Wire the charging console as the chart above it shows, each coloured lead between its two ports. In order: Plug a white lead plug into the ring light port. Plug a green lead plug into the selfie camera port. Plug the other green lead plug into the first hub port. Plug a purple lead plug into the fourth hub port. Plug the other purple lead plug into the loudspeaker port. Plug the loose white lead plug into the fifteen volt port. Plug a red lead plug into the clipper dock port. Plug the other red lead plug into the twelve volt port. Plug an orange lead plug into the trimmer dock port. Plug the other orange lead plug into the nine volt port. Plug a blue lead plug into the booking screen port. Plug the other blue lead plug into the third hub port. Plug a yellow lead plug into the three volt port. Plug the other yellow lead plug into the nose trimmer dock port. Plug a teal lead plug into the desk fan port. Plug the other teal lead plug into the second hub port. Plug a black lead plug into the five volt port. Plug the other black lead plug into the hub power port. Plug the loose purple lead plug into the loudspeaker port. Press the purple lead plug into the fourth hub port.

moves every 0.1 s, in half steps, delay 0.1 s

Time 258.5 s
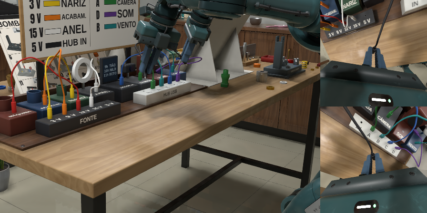C516 R520561593467591526489469594011e596494625 L492559535469594515587521545010e533506455

R455514495492520529500 L470494513526486511500
R455514495492520529500 L471494515526486509500
R453514495494520529500 L471494515526486511500
R452512493494520529500 L470494513528486511500
R454514493492520529500 L470494513528486511500
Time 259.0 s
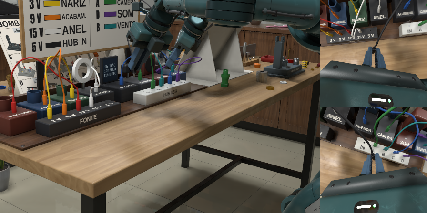C516 R508565592449581528515477596011e593498621 L484558539457584533577516561010e536509451

R453514495492520529500 L468492513526486511500
R453514495492520529500 L471492515526486511500
R454512493492520529500 L470490513526486511500
R458516493493518527500e488544472 L472492510524488510500
R465524496494516523500e488550474 L476492509521490508500e502500499
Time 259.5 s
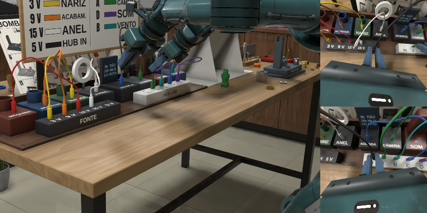C516 R495569590434568533538492592011e589506613 L476556542444569546567506574010e538512449

R477534499496512516500 L483496507514492506500e500496500
R487536500498506509500 L491496505507496504500
R496528499 L497498503502498501500
R498518501
R501510502
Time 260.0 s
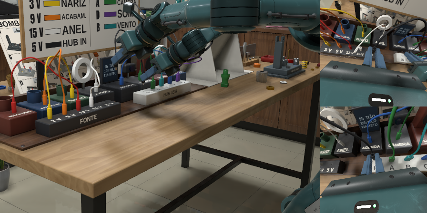C516 R489576589429560537547500588011e587517607 L472555544438561550563500578010e537512449

R500506500
hold
hold
R502500499
hold
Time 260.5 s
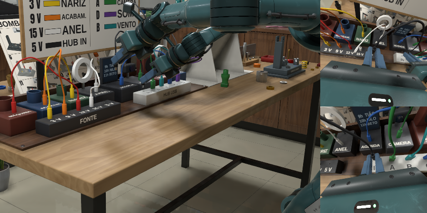C516 R489578589430560537547500588011e587518607 L472555544438561550562500578010e537512449

hold
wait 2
R501508504
R504516505
R503516503
R500512500
